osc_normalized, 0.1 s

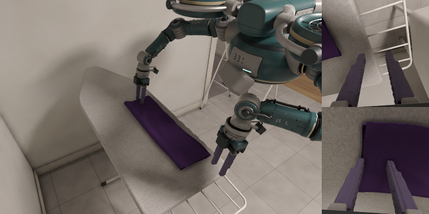R 343 -417 905, 17 0 -98, -1 100 0, 38. L 375 175 1019, 18 -4 -98, 20 98 0, 34. Camera 756 437 1585, -43 -67 -61, -84 54 0

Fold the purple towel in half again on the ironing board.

[0.001, 0.000, -0.011, 0.000, 0.000, 0.000, 0.04, 0.009, 0.068, -0.002, 0.002, -0.008, -0.012, 0.15]
